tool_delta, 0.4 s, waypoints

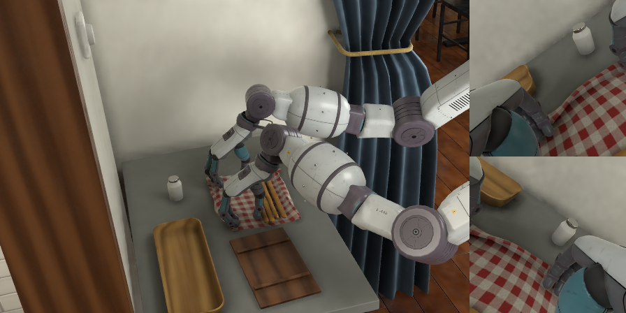R -99 1041 1581, 4 100 1, -98 4 -19, 49, tips 21 24 153, 30 93 154, 6 93 154. L -61 1041 1395, 4 100 1, 98 -4 19, 38, tips 21 -28 153, 30 -85 154, 6 -87 154. Base. Camera 1912, -4 52 85, 100 9 0

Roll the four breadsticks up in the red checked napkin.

R500511502500500500501t500500500i501502500m500501500 L500491502500500500502t500500500i500496501m500499500 B500500500
